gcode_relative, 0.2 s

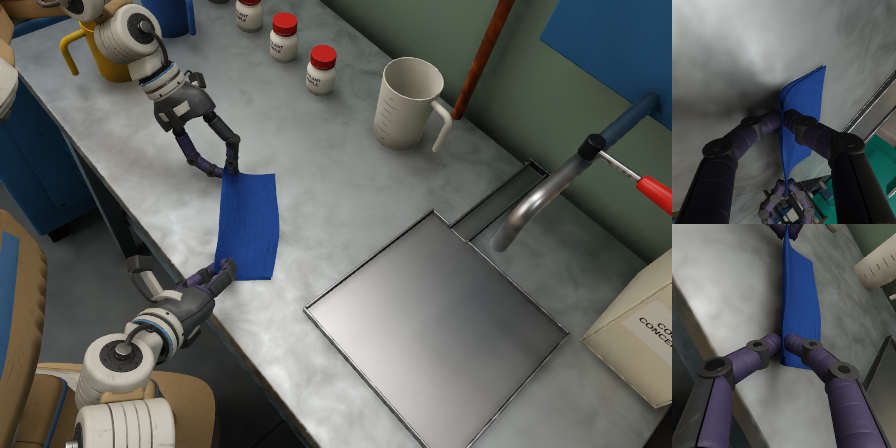R 295 232 828, 26 82 -50, 82 8 57, 0, tips 0 -10 147, 0 7 148. L 277 407 830, 57 -28 -77, 82 8 57, 0, tips 0 6 147, 0 -9 147. Camera 402 -98 1490, 7 54 -84, 99 5 12

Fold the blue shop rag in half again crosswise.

T1 G91 G1 X-6.6 Y-0.6 Z0.7 A-0.5 B2.9 C0.0 S0.0
T1 M100 (thumb) 0.0 -17.6 5.6
T1 M100 (index) 0.0 24.5 9.6
T2 G91 G1 X-6.7 Y-0.9 Z0.8 A-0.6 B3.0 C0.0 S0.0
T2 M100 (thumb) 0.0 19.2 5.6
T2 M100 (index) 0.0 -21.5 8.1
